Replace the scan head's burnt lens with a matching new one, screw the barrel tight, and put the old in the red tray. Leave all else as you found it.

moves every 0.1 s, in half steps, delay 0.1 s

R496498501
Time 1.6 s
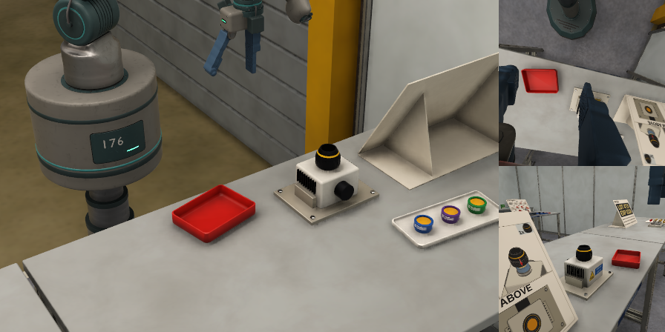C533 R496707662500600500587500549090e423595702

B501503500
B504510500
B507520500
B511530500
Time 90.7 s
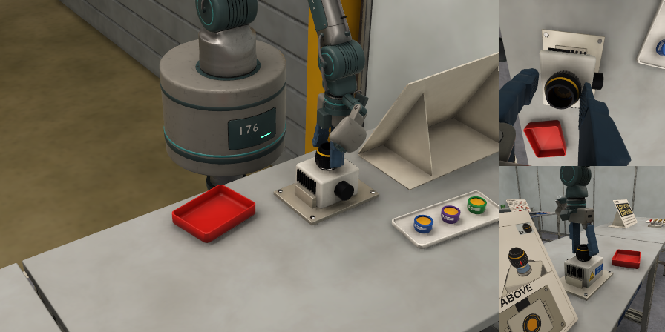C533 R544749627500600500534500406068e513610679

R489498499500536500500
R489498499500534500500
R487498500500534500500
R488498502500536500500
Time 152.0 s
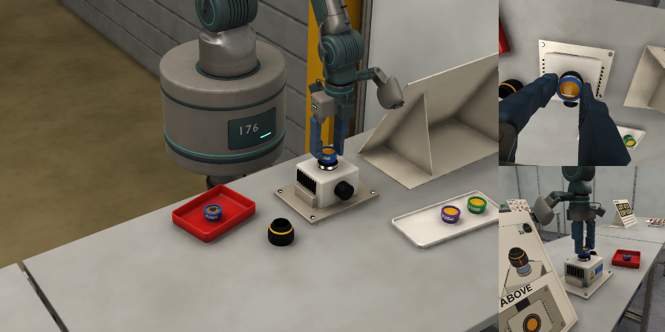C533 R545747636500600500592500540040e513606684

R498504501
R498504501
R498504501
R499504503
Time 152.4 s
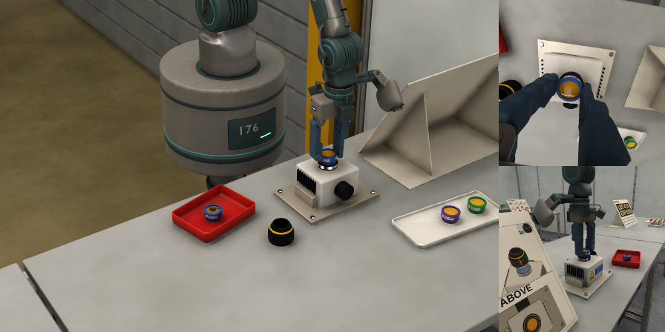C533 R545748636500600500592500540040e513607683

R499504503
R499504503
hold
R500500500
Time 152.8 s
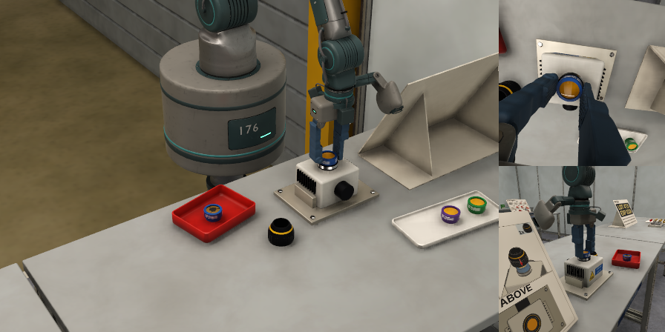C533 R545750636500600500592500540040e514608683

hold
hold
R499500503
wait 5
R499498503
R499498503500500500515
R499498503500500500512
hold
hold
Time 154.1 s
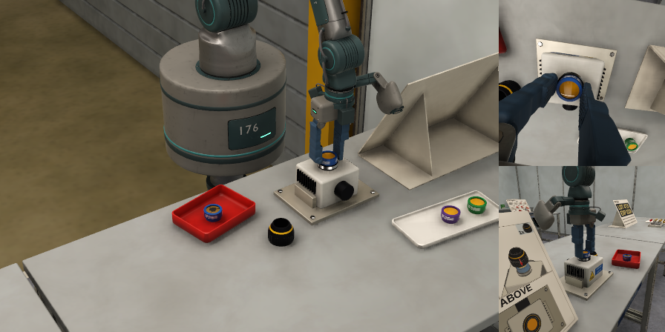C533 R545750636500600500592500540048e514608683

R498496501
R501492502
R503486503500500500504
R503472503
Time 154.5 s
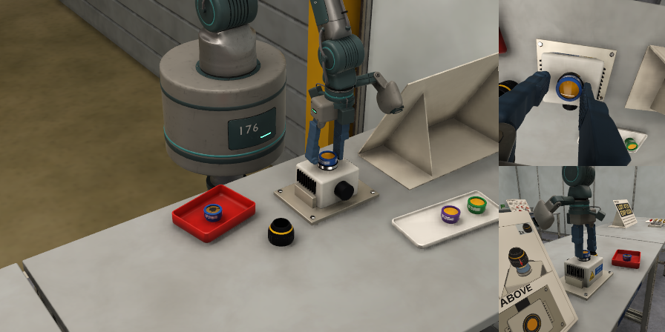C533 R545749636500600500592500540052e514608683

R499462498500500500506
R485464482
R469472460500500500503
R458484440
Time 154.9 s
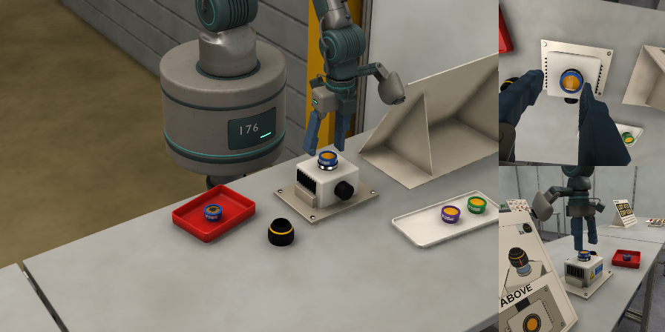C533 R545743635500600500592500540061e511605686

R451496432
R449500431
R449500433498500501504
R451504432
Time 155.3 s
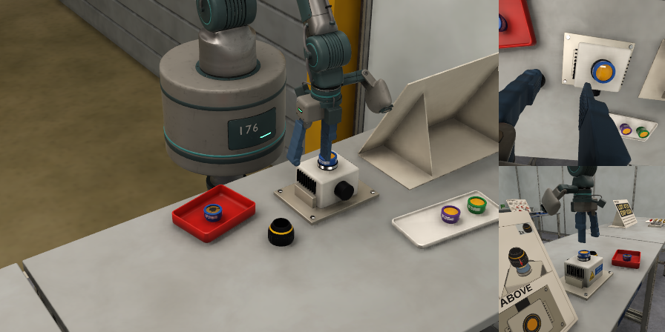C533 R535741620500600501592499540064e507608679

R453512431
R456528435
R459542442
R468558456
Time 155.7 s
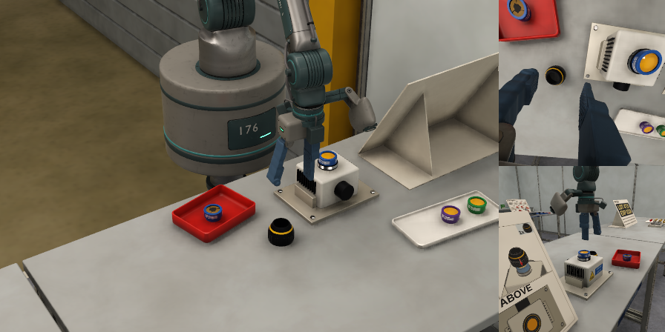C533 R525745605500600501592499540068e503613669

R477568470498500501505
R488560483
R494544496
R499520503
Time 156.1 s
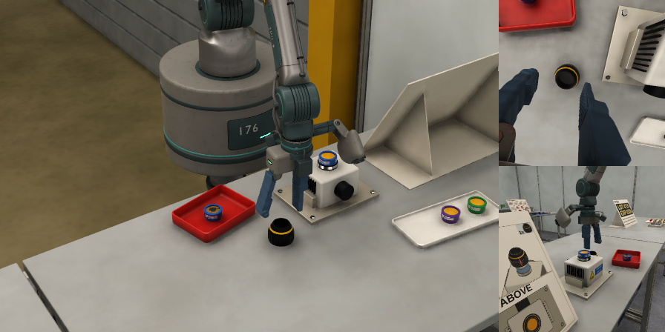C533 R519759597500600501592499540070e502623658

R499504504498500501497
hold
hold
hold
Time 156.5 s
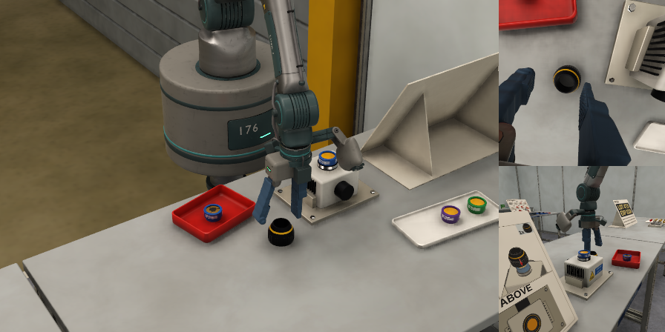C533 R519761597500600500592500540070e502625657

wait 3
R501498502
hold
hold
R501504502
R503512501500500500503
R503522501500500500503
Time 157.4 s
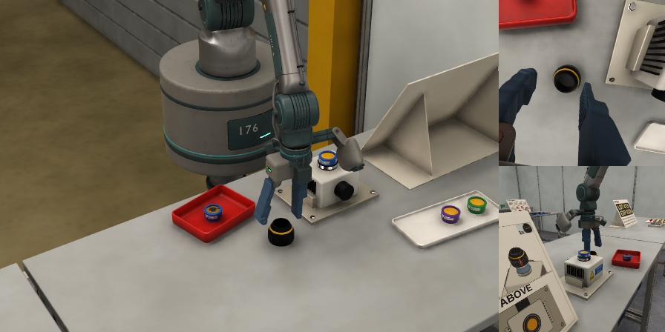C533 R519762597500600500592500540070e503625657

R501530502500500500495
R499532503
R496530501499500498488
R496524501
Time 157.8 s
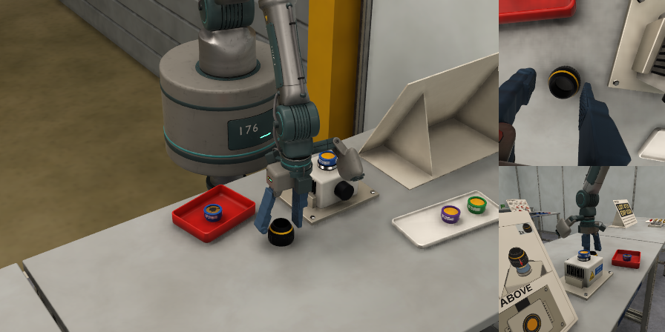C533 R519768597500600500592500540065e504629654

R496516501
hold
R499500503
hold
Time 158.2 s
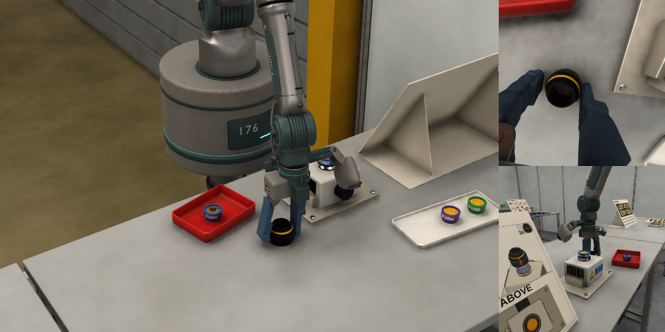C533 R518773596501600500592499540061e503632651

R499498503498500501460
R501498502498500501460
R501496502500500500460
R501496502500500500460
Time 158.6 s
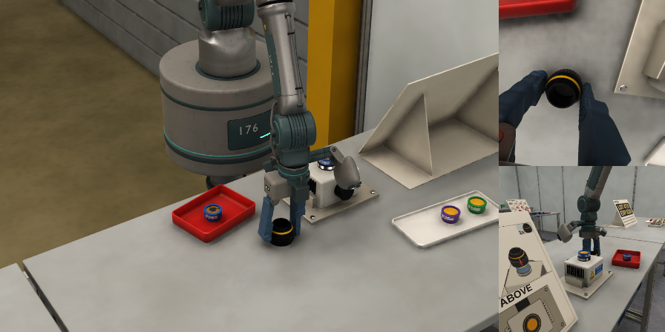C533 R518773596500600500591500540054e503631652

R501498502500500500490
R501498502500500500490
R501496502500500500490
hold
hold
R499498503
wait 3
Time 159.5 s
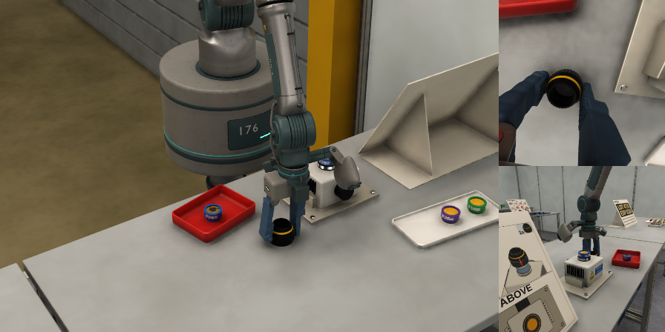C533 R518773596500600500591500540054e503632651

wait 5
R501492502
R501486502
R501474504
R501460504
R503438508
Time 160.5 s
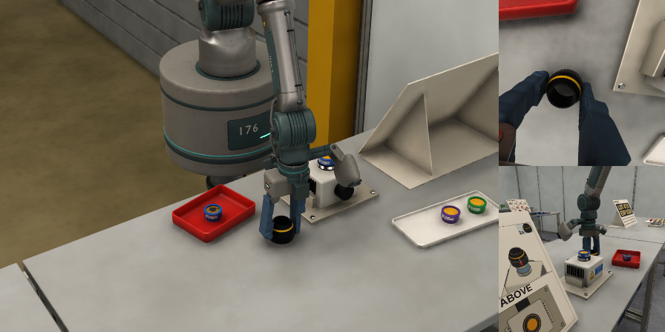C533 R518770596501600500592499540054e503630653

R506424513
R511420520
R518424528
R526430538
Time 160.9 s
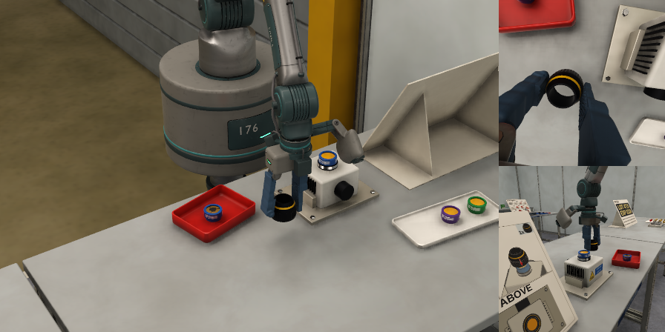C533 R519756599501600500592500540054e502620661

R533438546
R537450553
R541462558
R545476563
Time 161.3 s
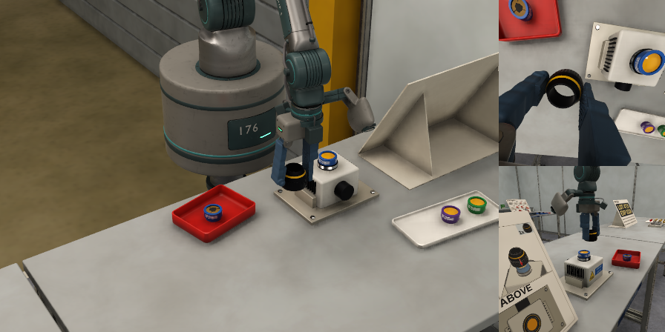C533 R526743608500600499591500540054e503611672

R546488567
R546494567
R546494567
R547494569
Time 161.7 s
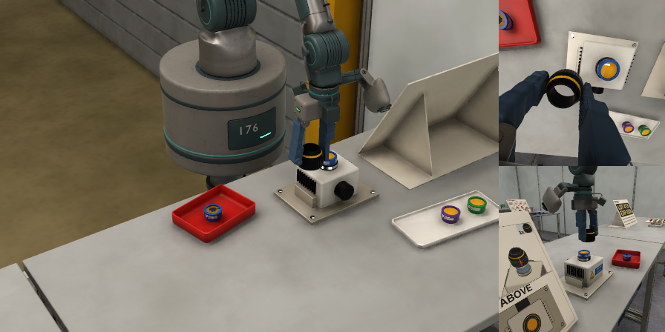C533 R536740622500600500592500540054e507606681

R544496565
R534508550
R521518531
R509514514
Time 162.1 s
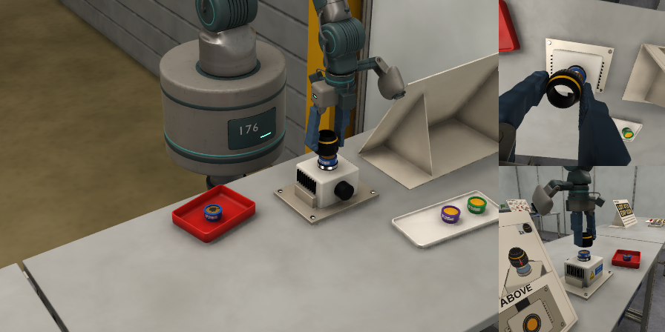C533 R545740635500600499592500540054e511604688

R502502506
hold
hold
hold
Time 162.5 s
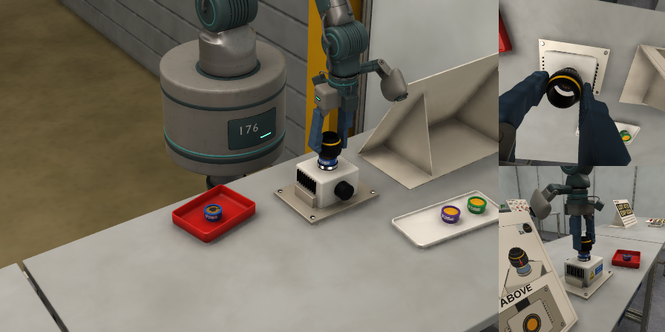C533 R547742637500600500592500540054e512605687

hold
R498498501
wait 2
R498500501
R498502501
R498504501
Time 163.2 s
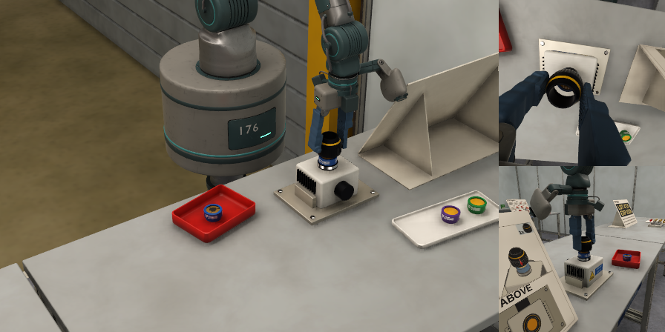C533 R547742636500600500592500540054e512605687

R496506501
R497508503
R499508503
R499508503
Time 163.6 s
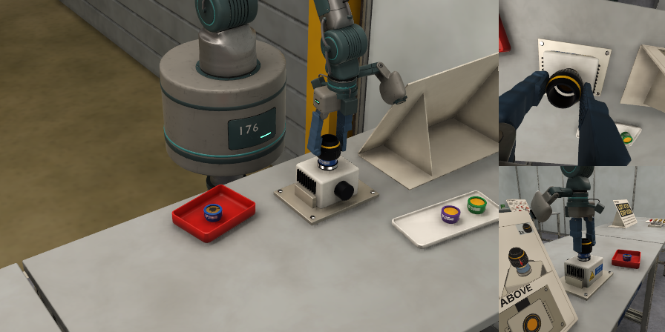C533 R546744636500600500592500540054e513606686

R498508501
R498508501
R498508501
R499506503
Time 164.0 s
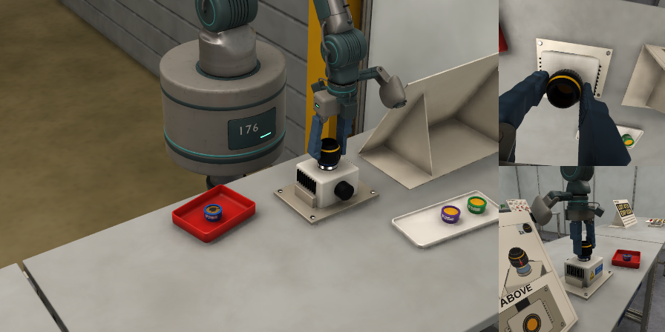C533 R547747636500600500591500540054e514607685

R499506503
R499504503
R498504501
R498504501
